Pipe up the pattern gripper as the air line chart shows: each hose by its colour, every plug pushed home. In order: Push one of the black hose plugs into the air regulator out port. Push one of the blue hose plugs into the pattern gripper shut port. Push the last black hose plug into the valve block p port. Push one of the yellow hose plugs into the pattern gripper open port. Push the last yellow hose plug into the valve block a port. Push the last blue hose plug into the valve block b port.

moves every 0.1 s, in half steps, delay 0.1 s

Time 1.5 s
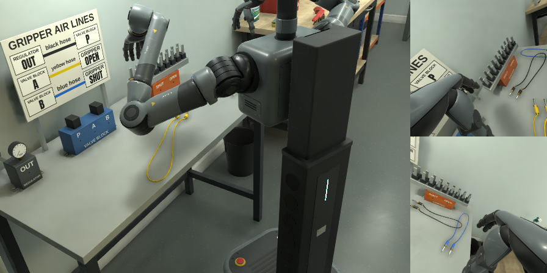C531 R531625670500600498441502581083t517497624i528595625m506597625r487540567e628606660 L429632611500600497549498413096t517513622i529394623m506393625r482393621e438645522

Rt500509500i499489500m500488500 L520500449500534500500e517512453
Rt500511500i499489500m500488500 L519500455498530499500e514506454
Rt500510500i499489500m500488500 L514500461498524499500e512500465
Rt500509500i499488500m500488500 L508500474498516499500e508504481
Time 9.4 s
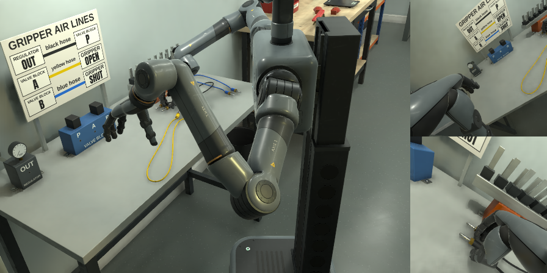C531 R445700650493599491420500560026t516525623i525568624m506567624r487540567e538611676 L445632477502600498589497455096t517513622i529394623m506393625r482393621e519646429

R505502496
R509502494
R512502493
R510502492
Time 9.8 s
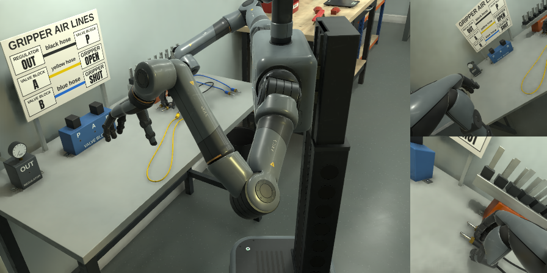C531 R446700650494599490420501560027t516525623i525568624m506569626r487540567e538610675 L444632477502600498589497455096t517513622i529394623m506393625r482393621e519646429

R510502492m500499499
R506504494
R504506498
R501506498
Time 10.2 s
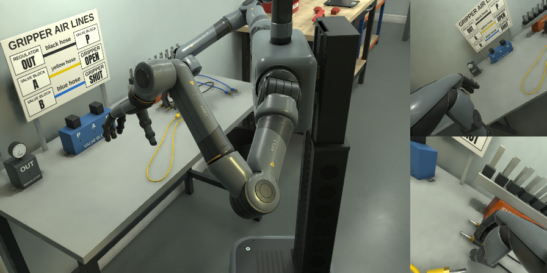C531 R448701648494599490420502560026t516525623i525568624m506568625r487540567e539609675 L444632477502600498589497455096t517513622i529394623m506393625r482393621e519646429

R501506498
R503506499m500499500
hold
hold
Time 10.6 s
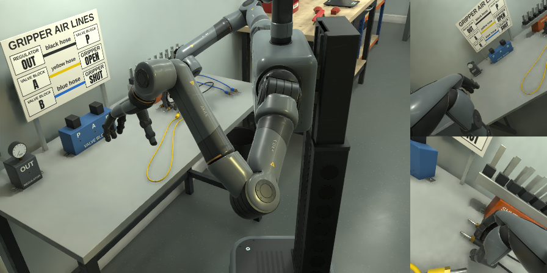C531 R448701648494599490420501560026t516525623i525568624m506568624r487540567e539610675 L444632477502600498589497455096t517513622i529394623m506393625r482393621e519646429

hold
hold
R500504500t500503500i500497500m500496500
R498504503t500504500i500496500
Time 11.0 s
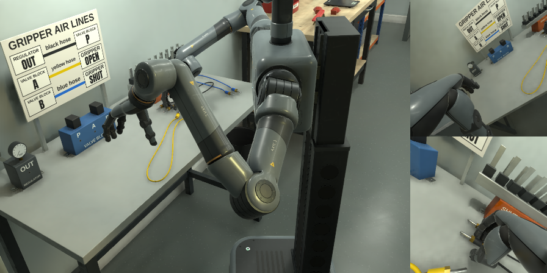C531 R448701648494599490420501559026t516525623i525568624m506568624r487540567e539610675 L444632477502600498589497455096t517513622i529394623m506393625r482393621e519646429

R498504503i500496500m500496500
R498502503t500503500i500496500m500496500
Rt500503500i500496500m500496500
Ri500496500
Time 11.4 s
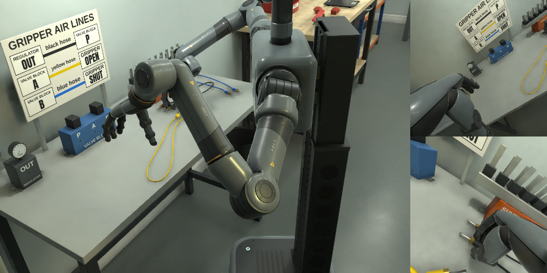C531 R448701649494599490420501559018t517529623i525563624m506564624r487540567e538610675 L444632477502600498589497455096t517513622i529394623m506393625r482393621e519646429

Rt500503500i500495500m500496500
Rt500503500i500495500m500497501
Rt500499500i500499500m500501501
Rt501506498i500498498m500499499r500500499
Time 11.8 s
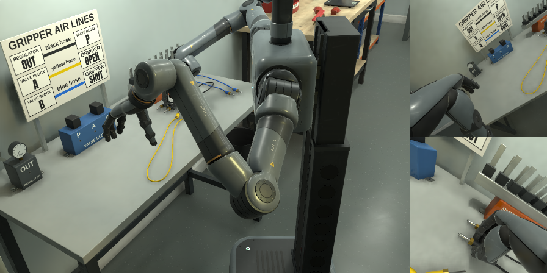C531 R448701649494599490420501559012t516531624i525559625m506560624r487540567e538610675 L444632477502600498589497455096t517513622i529394623m506393625r482393621e519646429

Rt502513496i500495498m500497498r500500497
Rt502517495i499493497m500494497
Rr500500497
Ri499492497m500493497r500500497
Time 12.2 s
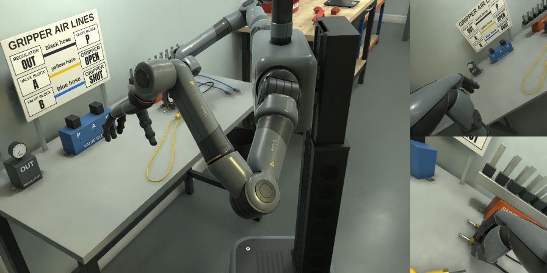C531 R448701649495599490420502559010t517533623i525559624m506560624r487540564e538610675 L444632477502600498589497455096t517513622i529394623m506393625r482393621e519646429

Rr500500497
Rr500500497
Rr500500497
hold
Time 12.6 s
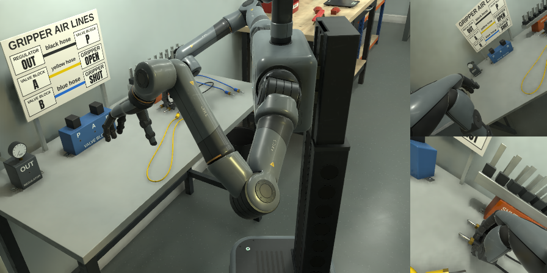C531 R448701649495599490420502559010t517533623i525559624m506560623r487540561e538610675 L444632477502600498589497455096t517513622i529394623m506393625r482393621e519646429

Rr500501498
hold
hold
Rr500501499
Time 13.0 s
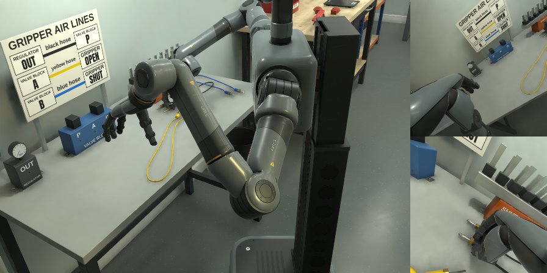C531 R448701649495599490420502559010t517533623i525559624m506560623r487541558e538610675 L444632477502600498589497455096t517513622i529394623m506393625r482393621e519646429

hold
hold
Rr500501499
hold
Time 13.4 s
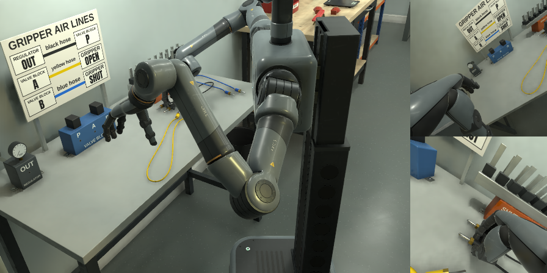C531 R448701649495599490420502559010t517533623i525559624m506560623r487542557e538610675 L444632477502600498589497455096t517513622i529394623m506393625r482393621e519646429

hold
hold
hold
hold
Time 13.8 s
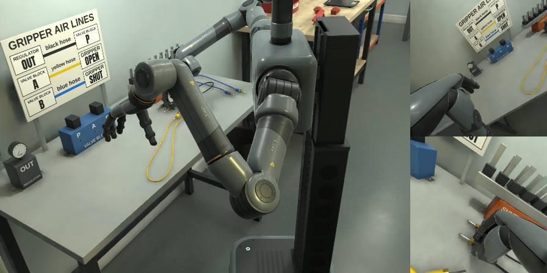C531 R448701649495599490420502559010t517533623i525559624m506560623r486543557e538610675 L444632477502600498589497455096t517513622i529394623m506393625r482393621e519646429

hold
hold
hold
hold
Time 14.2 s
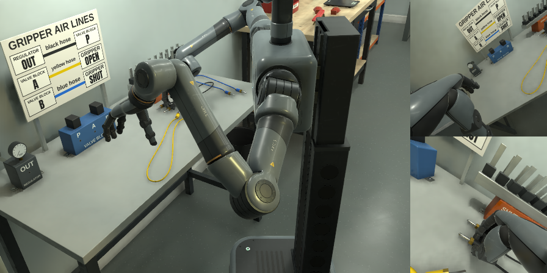C531 R448701649495599490420502559010t517533623i525559624m506560623r486543557e538610675 L444632477502600498589497455096t517513622i529394623m506393625r482393621e519646429

hold
hold
hold
hold
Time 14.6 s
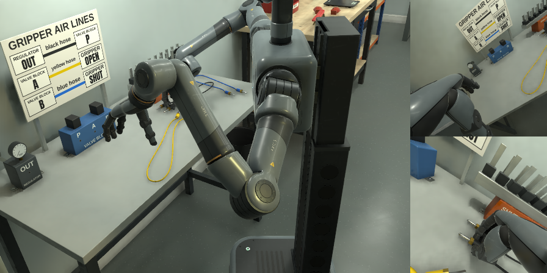C531 R448701649495599490420502559010t517533623i525559624m506560623r486543557e538610675 L444632477502600498589497455096t517513622i529394623m506393625r482393621e519646429

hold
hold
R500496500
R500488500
